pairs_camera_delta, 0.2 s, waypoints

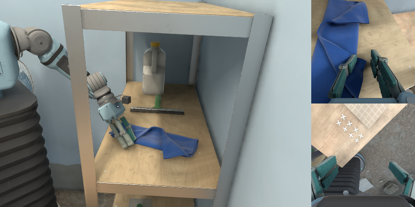R -403 268 326, -4 90 43, -73 27 -63, 120. L -93 126 812, 49 87 8, -33 27 -90, 39. Camera 647, 4 -90 -43

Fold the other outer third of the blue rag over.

R: position x=+0 y=+2 z=-1 | L: position x=-1 y=+8 z=+2 rotation rx=+0.3 ry=-0.4 rz=+0.9 grip=-9
